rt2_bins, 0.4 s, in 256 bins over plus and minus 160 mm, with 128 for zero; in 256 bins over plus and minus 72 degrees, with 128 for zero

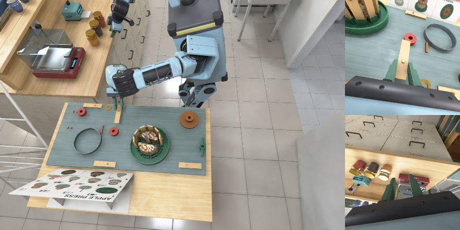R 510 -100 242, 53 -12 -84, -19 95 -26, 34. L 462 337 66, 4 73 -69, 100 -5 -1, 27. Base. Camera 102 893 1051, 4 -45 -89, -100 0 -4

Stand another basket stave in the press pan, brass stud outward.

0 128 128 128 128 128 128 177 125 198 165 111 130 127 255 128 128 128
